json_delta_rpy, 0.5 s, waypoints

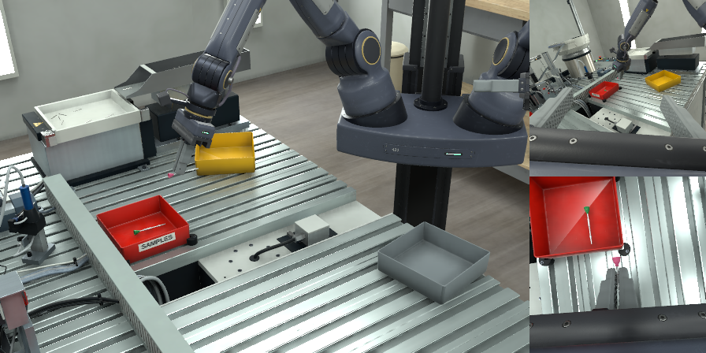R 453 -540 103, 29 -32 -90, -74 -67 0, 3. L 449 75 327, -4 -100 -7, -94 6 -34, 110. Camera 1655 -39 775, -85 -22 -48, -23 97 -4

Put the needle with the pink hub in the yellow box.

{"right": {"position": {"x": -198.3, "y": 21.2, "z": -6.2}, "rotation": {"roll": 2.1, "pitch": 1.7, "yaw": -3.7}, "grip": 0.00}, "left": {"position": {"x": 0.1, "y": 0.0, "z": 0.1}, "rotation": {"roll": 0.0, "pitch": -0.1, "yaw": 0.0}}}
